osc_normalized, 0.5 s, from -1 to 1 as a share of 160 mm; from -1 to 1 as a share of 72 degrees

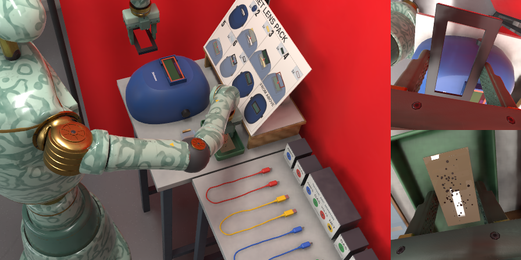R 556 -213 898, 5 -1 -100, 96 -26 5, 50. L 493 172 1074, 1 0 -100, 97 -26 1, 66. Base. Camera -110 -893 2249, 36 45 -81, 81 -58 4

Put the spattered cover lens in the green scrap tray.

[-0.005, 0.000, -0.003, 0.000, 0.000, 0.000, -0.19, 0.000, 0.000, 0.000, 0.000, 0.000, 0.000, -0.02, 0.000, 0.000, 0.000]
